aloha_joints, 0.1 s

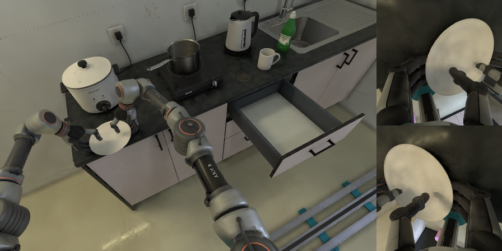R joints 86 9 -78 26 -81 83 -75, 759 -84 878, 3 37 -93, 1 -93 -37, 41, tips 0 -30 145, 23 28 146, 0 29 146, -23 28 146. L joints 88 7 -90 24 -70 81 -75, 759 63 878, 3 -38 -93, -1 -93 38, 41, tips 0 30 145, 23 -28 147, 0 -29 147, -23 -28 146. Torso joints 573. Base. Camera 93 -172 1605, 58 -20 -79, -44 -89 -9
[1.541, 0.122, -1.566, 0.417, -1.220, 1.405, -1.316, 0.32, 0.000, 0.030, 0.145, 0.023, -0.028, 0.147, 0.000, -0.029, 0.147, -0.023, -0.028, 0.146, 1.500, 0.160, -1.364, 0.449, -1.418, 1.457, -1.310, 0.32, 0.000, -0.030, 0.145, 0.023, 0.028, 0.146, 0.000, 0.029, 0.146, -0.023, 0.028, 0.146, 0.573, 0.000, 0.000, 0.000]

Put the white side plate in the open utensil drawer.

[1.542, 0.115, -1.566, 0.410, -1.219, 1.405, -1.316, 0.32, 0.000, 0.030, 0.145, 0.023, -0.029, 0.147, 0.000, -0.029, 0.147, -0.023, -0.028, 0.146, 1.501, 0.152, -1.364, 0.438, -1.418, 1.455, -1.314, 0.32, 0.000, -0.030, 0.145, 0.023, 0.028, 0.147, 0.000, 0.028, 0.147, -0.023, 0.028, 0.147, 0.573, 0.000, 0.000, 0.000]
